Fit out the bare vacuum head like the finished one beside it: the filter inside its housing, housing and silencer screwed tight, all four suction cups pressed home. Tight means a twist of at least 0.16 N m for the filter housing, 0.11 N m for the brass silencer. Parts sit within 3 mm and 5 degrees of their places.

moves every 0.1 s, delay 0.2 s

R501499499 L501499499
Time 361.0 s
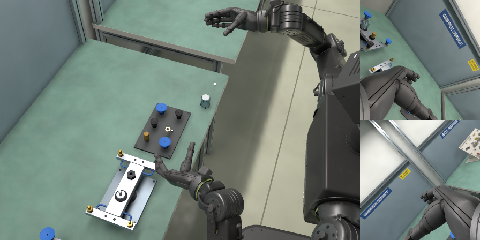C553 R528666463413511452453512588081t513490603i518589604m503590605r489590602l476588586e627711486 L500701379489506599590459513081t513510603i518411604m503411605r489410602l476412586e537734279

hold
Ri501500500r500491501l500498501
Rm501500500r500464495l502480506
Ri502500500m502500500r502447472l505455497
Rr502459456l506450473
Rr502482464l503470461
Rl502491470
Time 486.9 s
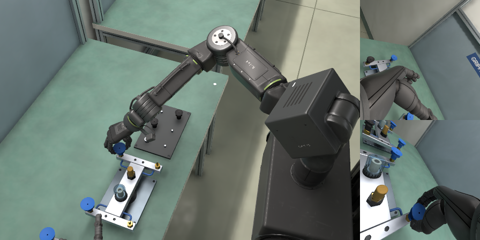C553 R455754415494600503404495472026t511518604i520556605m505557605r492536547l482535542e536685462 L450701326456506590581459542081t513510603i518411604m503411605r489410602l476412586e517725239

R501498500
R501496500
hold
hold
hold
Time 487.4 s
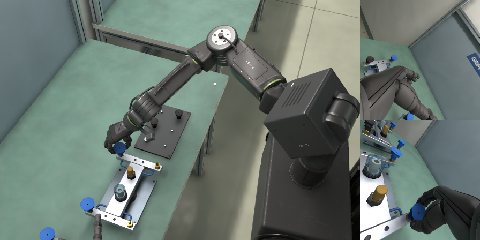C553 R454754415495600503404496472026t512518604i520556605m505557605r492536547l482535542e536685462 L449701326456506590581459543081t513510603i518411604m503411605r489410602l476412586e517725239

Rt501514497i499493499m500493498
Rt500505499i500497499m500498499
Rt500499500i500500499m500501500
Rt500499500i500501500
Rt500498500i500502500m500502500
Rt500498500i500502500m500502500
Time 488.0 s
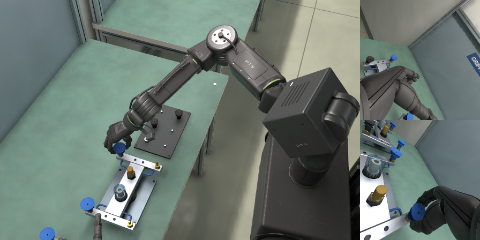C553 R454754415495600503404496472030t512516604i521558605m505559606r492536547l482535542e536685462 L449701326456506590581459543081t513510603i518411604m503411605r489410602l476412586e517725239

Rt500495500i499507500m500507500r500499501l500500501
Rt501489500i499514500m500513499r500497503l501498502
Rm500512499r500499504l500499503
Rt501495500i500506500m500506500r500499503l500499505
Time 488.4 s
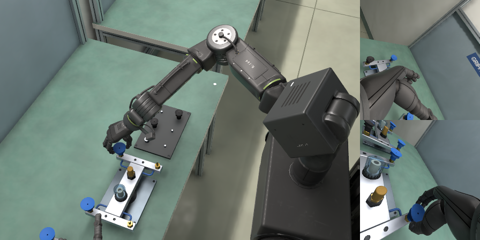C553 R454753415495600503404496472044t512510604i520567605m505567606r492535548l482534543e536685462 L449701326456506590581459543081t513510603i518411604m503411605r489410602l476412586e517725239

Rr500500505l500499504
Rt500501500l500500503
R502497500r500500504
R503487502r500500502l501500501
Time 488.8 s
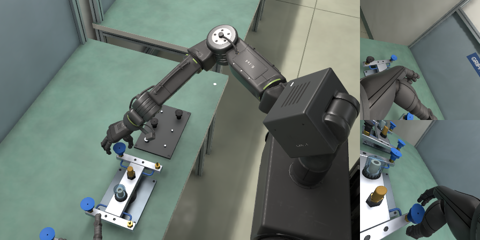C553 R454753415495600503404496472055t513505604i520573605m505573606r492534553l482533548e536685462 L449701326456506590581459543081t513510603i518411604m503411605r489410602l476412586e517725239

R507477506500501500500l501499501
R520476519500503499500l500500501e523487511
R533482532499506499500l500500501e540490518
R544492543499508499500
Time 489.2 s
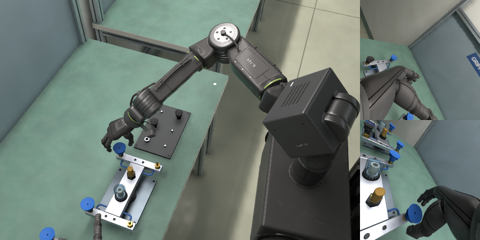C553 R456748417495600503404496473054t513506604i520573605m505573606r492534555l482533550e539682464 L449701326456506590581459542081t513510603i518411604m503411605r489410602l476412586e517725239

R548500548499509498500
R550506549499509498500
R550510549499509498500
R550513549499509498500
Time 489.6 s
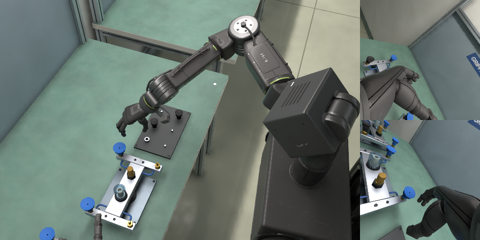C553 R470747431496600502402496481054t513506604i520573605m505573606r492534555l482533550e557682471 L449701326456506590581459542081t513510603i518411604m503411605r489410602l476412586e517725239

R550515549499509498500
R549516549499509498500
R549517548499509498500
R547518546499509498500
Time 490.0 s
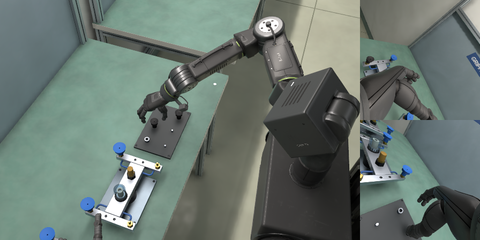C553 R485751447498600501400498491054t513506604i520573605m505573606r492534555l482533550e577686474 L449701326456506590581459542081t513510603i518411604m503411605r489410602l476412586e517725239

R544519543499508499500
R536519535500507499500
R527518527500505499500
R517513516
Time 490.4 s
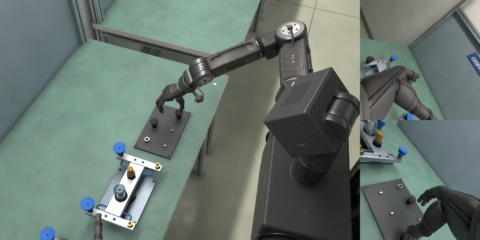C553 R498757462499600500400499500054t513506604i520573605m505573606r492534555l482533550e592688472 L449701326456506590581459542081t513510603i518411604m503411605r489410602l476412586e517725239

hold
hold
hold
hold
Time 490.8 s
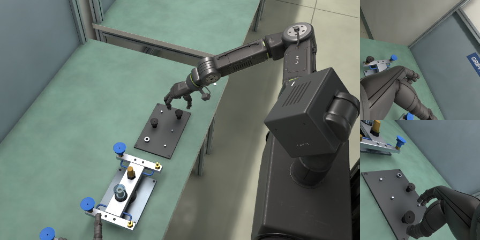C553 R502761466500600500400500503054t513506604i520573605m505573606r492534555l482533550e595688471 L449701326456506590581459543081t513510603i518411604m503411605r489410602l476412586e517725239

R501505499t500503500i500497500m500497500
R501511499500501500500t500505500i500495500m500495500
R501517500t500505500i500495500m500495500
R500519500i500499500m500498499
R501519500t500509499i500496500m500496499r500500499l500500499
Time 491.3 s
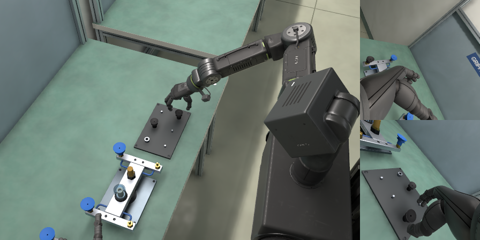C553 R502763466500600500400500503046t513510604i520568605m505568606r492534555l482533550e593688472 L449701326456506590581459543081t513510603i518411604m503411605r489410602l476412586e517725239

R501517499t500501500i500499500m500499500r499500500l501500500
R501512499t500507500i500495500m500496500r500500499l500500499
R501506499t500497500i500501500m500501500r500500501l500500501
Rt500497500i500501500
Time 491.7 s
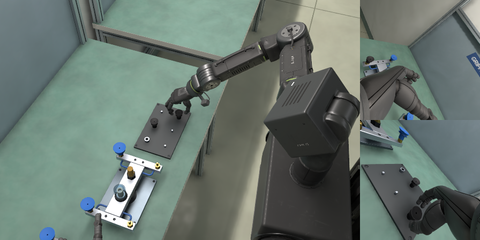C553 R502769466500600500400500503038t513515604i520565605m505565605r491534555l482533550e590689472 L449701326456506590581459543081t513510603i518411604m503411605r489410602l476412586e517725239

hold
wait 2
Rt500505500i500495500m500496500l500500499
hold
Rt500505500i500495500m500496500
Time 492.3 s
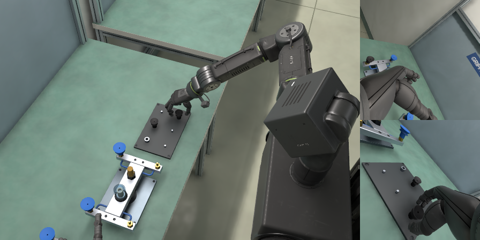C553 R502770466500600500400500504042t513512604i520566605m505567605r492534556l482533551e590689472 L449701326456506590581459543081t513510603i518411604m503411605r489410602l476412586e517725239

Rt500504500i500495500m500496500
Rt500504500i500495500m500496500
Rt500504500i500494500m500496500
Rt500504500i500494500m500496500
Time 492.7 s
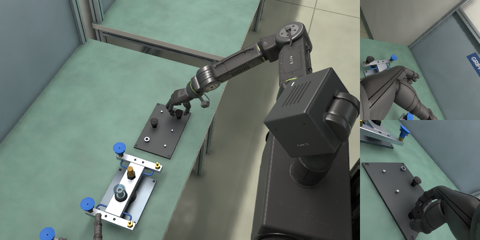C553 R502770466500600500400500503029t513518604i520559605m505561605r492534556l482533550e590689472 L449701326456506590581459543081t513510603i518411604m503411605r489410602l476412586e517725239

Rt500504500i500494500m500496500
Rt500504500i500494500m500496500
Rt500499500i500499499m500496500
Rm500496500
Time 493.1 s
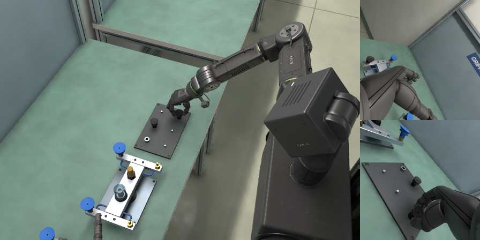C553 R502770466500600500400500503020t513522605i520553606m505556605r492534556l482533550e590689472 L449701326456506590581459543081t513510603i518411604m503411605r489410602l476412586e517725239

Rt500502499i499498499m501500500
Rt500508498i499495499m500500499r500500499
Rt501512498i499493499m500498499r500500497l501500498
R500492498t501511497i499492498m500496498
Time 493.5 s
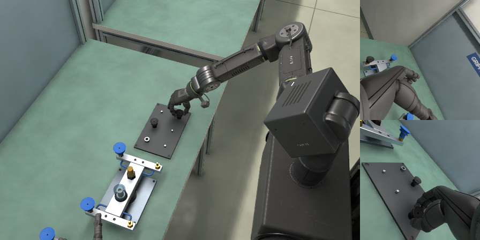C553 R502770466500600500400500503020t513521604i520553605m505554605r492534556l482533550e590689472 L449701326456506590581459543081t513510603i518411604m503411605r489410602l476412586e517725239

R499479495500499500500t501510498i499492498m500495498r500500497l501500498
R496468484500496500500l500500498
R490463468500493500500i498492498r500500498l500500498
R485465451500489500500r500500498l500500498
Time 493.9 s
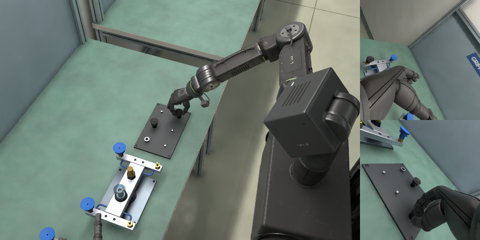C553 R502767465500600500400500503016t512525604i521551606m505553604r492534553l483533547e592688472 L449701326456506590581459543081t513510603i518411604m503411605r489410602l476412586e517725239

R481469441500486501500t502510497r500500498
R479473435500485501500r500500498l500501498
R479476433500484501500r500500498
R479479432500484501500
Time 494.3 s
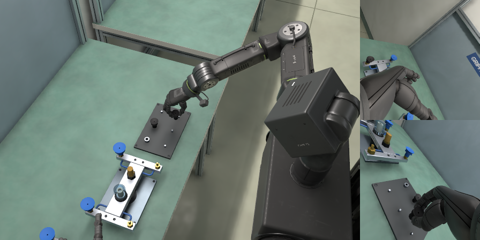C553 R498756451500600500400500491015t512525604i520551606m505553604r492534550l482533545e588688473 L449701326456506590581459543081t513510603i518411604m503411605r489410602l476412586e517725239

R479481431499483501500e450492503 Le500500499
R478483430499483501500r500501499l500501499
R478484430499483501500
R478486430499484501500
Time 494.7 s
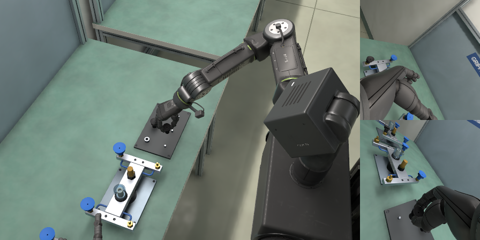C553 R491749429499600500403499474014t513525604i520551606m505553604r492534549l482534544e573686473 L449701326456506589581459543081t513510603i518411604m503411605r489410602l476412586e517725239

R479487430499484501500
R479488430499484501500r499501499
R478488430499483501500e433490477
R478490430499483501500 Le500502501
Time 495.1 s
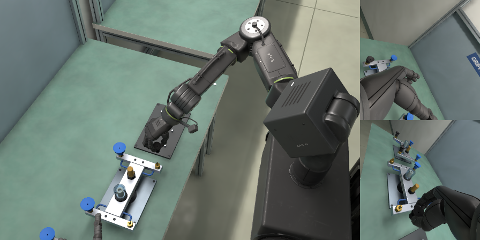C553 R484745407498600499410498457014t513525604i520551606m505553604r492535548l482535543e553683470 L449701326456506589581459543081t513510603i518411604m503411605r489410602l476412586e517725239

R478492430499483501500
R478494429499483501500
R478495429499483501500e440496456
R478499431499484501500e445498454
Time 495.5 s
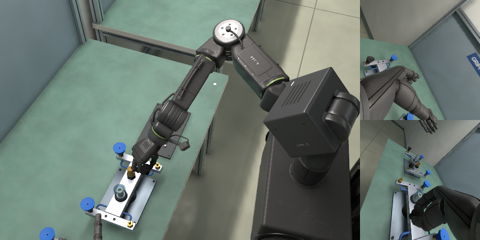C553 R477742385498600499419498441014t513525604i520551606m505553604r491535547l482535543e533681460 L449701326456506589581459543081t513510603i518411604m503411605r489410602l476412586e517726239

R479504433499485501500e450501452
R482511444499487501500e461507459
R488519460499491502500e472514468
R493520477499494501500
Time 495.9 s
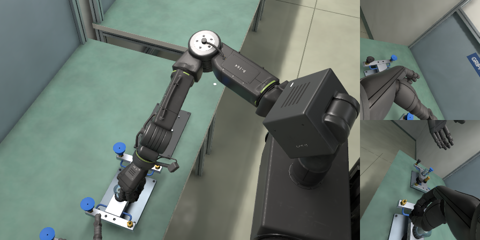C553 R470743363498600498431498428014t513526604i520551606m505553604r491535547l482535543e516681445 L449701326456506589581459543081t513510603i518411604m503411605r489410602l476412586e517726239

R497514490
R500507497499499501500
R501502500
hold
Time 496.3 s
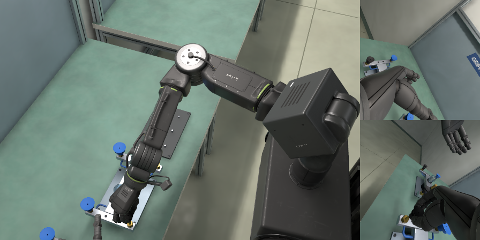C553 R468748355498600497436497423014t513526604i520551606m505553604r491535547l482535543e512684440 L449701326456506590581459542081t513510603i518411604m503411605r489410602l476412586e518725239

hold
hold
hold
R501501502497500499500
R502503502495500498500
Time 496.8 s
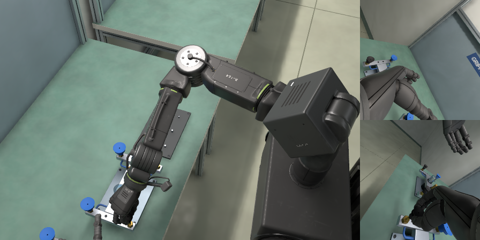C553 R468748354497600497436496423014t513526604i520551606m505553604r491535547l482535543e513685440 L449701326456506590581459542081t513510603i518411604m503411605r489410602l476412586e518725239

R502505502
R502506502497500499500
R501506501
R501506501
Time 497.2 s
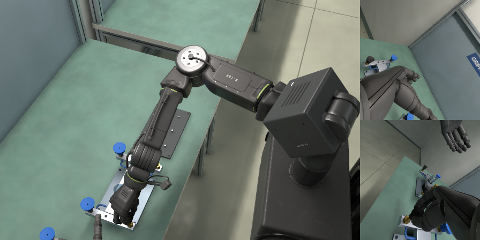C553 R468750355499600493436494423015t513525604i520551606m505553604r491535547l482535543e513686441 L449701326456506590581459542081t513510603i518411604m503411605r489410602l476412586e518725239

hold
hold
R501501501
hold
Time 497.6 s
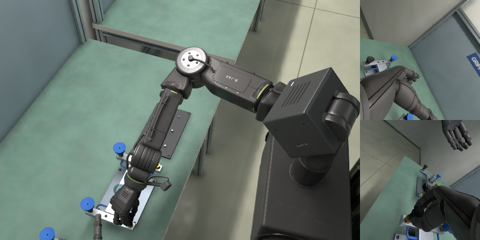C553 R468751355499600492436494423016t513524604i520551606m505553604r491535547l482535543e514687441 L449701326456506590581459542081t513510603i518411604m503411605r489410602l476412586e518725239

hold
R501504501t501515496i499490496m499494498r500501500
R501507500t501516495i499489496
R501509500
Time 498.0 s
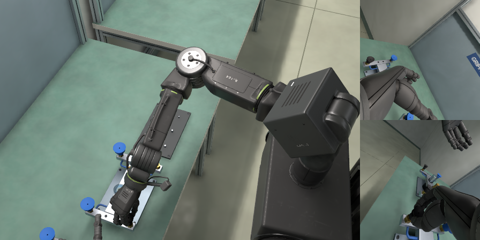C553 R468751355499600492436494424016t513524604i520551606m505553604r491536547l482535543e514688441 L449701326456506590581459542081t513510603i518411604m503411605r489410602l476412586e518725239

R501510500t502516495i498491497
R501511501
R501512501
hold
